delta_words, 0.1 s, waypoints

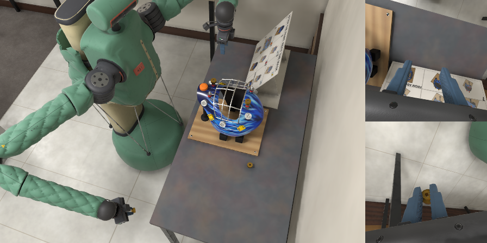R -400 1455 409, 24 94 22, -28 -15 95, 14. L 96 1081 1081, 0 100 0, 31 0 95, 48. Base. Camera 2044, -8 85 53, 100 10 0

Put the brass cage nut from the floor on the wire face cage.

R right 1 up 29 tipaway 0 close 14 L up 30 tipaway 0 B500500500
